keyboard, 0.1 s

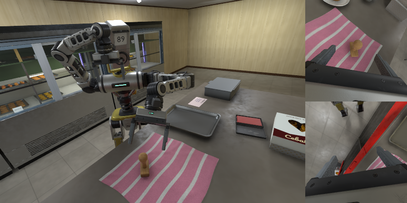R -218 195 682, 0 100 0, 100 0 8, 110. L -50 359 392, -23 70 -68, -97 -12 21, 110. Camera 445, -4 44 90, 100 8 0

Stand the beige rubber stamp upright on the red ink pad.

L> a2 r5 s3 q1 l1
